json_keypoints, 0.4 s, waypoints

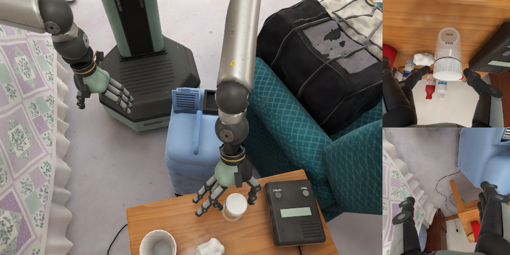R 480 -119 157, 14 4 -99, 25 96 7, 126, tips 0 -75 145, 23 74 147, 0 74 147, -23 74 147. L 835 187 110, 56 -3 -83, 5 100 0, 67, tips 0 45 145, 23 -102 129, 0 -40 147, -23 -101 131. Camera 966 53 879, -44 8 -90, 21 98 -2
{"right": {"points": [464.2, -123.7, 275.9, 462.0, -189.8, 151.9, 498.9, -48.8, 162.3], "thumb": [0.0, -75.3, 145.1], "index": [23.0, 73.6, 146.7], "middle": [0.0, 73.6, 146.7], "ring": [-23.0, 73.6, 146.7]}, "left": {"points": [768.7, 190.1, 210.2, 837.4, 230.6, 110.4, 833.4, 143.4, 110.5], "thumb": [0.0, 44.7, 145.2], "index": [23.0, -102.1, 129.3], "middle": [0.0, -40.3, 146.7], "ring": [-23.0, -100.8, 130.8]}}

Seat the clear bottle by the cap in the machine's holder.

{"right": {"points": [464.2, -123.7, 275.9, 462.0, -189.7, 151.9, 498.9, -48.7, 162.3]}, "left": {"points": [768.7, 190.1, 210.2, 837.1, 224.1, 110.4, 833.7, 149.8, 110.5], "thumb": [0.0, 38.6, 145.2], "index": [23.0, -103.0, 129.7], "middle": [0.0, -32.2, 146.8], "ring": [-23.0, -103.3, 129.1]}}
